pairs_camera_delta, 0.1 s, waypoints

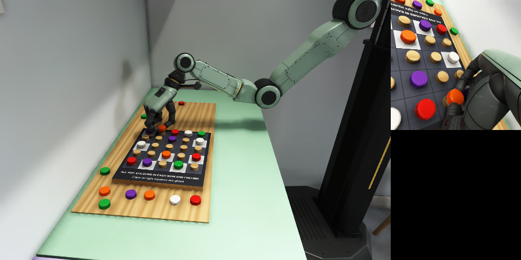R -130 -3 1006, -1 88 48, -79 29 -54, 13, tips 22 33 129, 24 78 131, 8 53 81, -13 50 71. Base. Camera 527, 1 -88 -48

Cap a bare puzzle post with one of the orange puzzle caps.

position x=+0 y=+12 z=+6 rotation rx=+0.1 ry=-0.3 rz=-0.2 grip=-4 thumb thumb_x=+0 thumb_y=+1 thumb_z=-1 index index_x=+1 index_y=-4 index_z=-1 middle middle_x=+0 middle_y=+0 middle_z=+0 ring ring_x=+0 ring_y=+0 ring_z=+0
